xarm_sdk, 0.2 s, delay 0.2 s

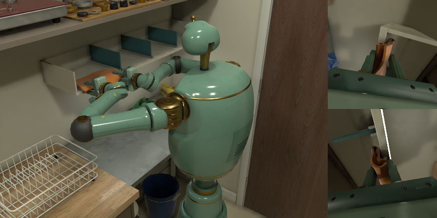R 511 52 1286, 100 7 -7, -7 0 -100, 27. L 514 227 1285, 98 -5 -21, 21 -1 98, 35. Base. Camera -610 1098 1919, 54 -69 -48, -79 -61 -1
right.set_servo_cartesian([510.6, 52.0, 1286.0, -93.9, 0.2, -85.9])
right.set_gripper_position(208)
left.set_servo_cartesian([514.4, 226.7, 1285.5, 101.9, 0.2, 87.2])
left.set_gripper_position(268)
base.move(0.0, 0.0, 0.0)

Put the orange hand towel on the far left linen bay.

right.set_servo_cartesian([509.9, 51.5, 1282.2, -93.9, 0.2, -85.9])
right.set_gripper_position(424)
left.set_servo_cartesian([513.7, 227.2, 1288.0, 101.9, 0.2, 87.2])
left.set_gripper_position(115)
base.move(0.2, 0.1, 0.0)
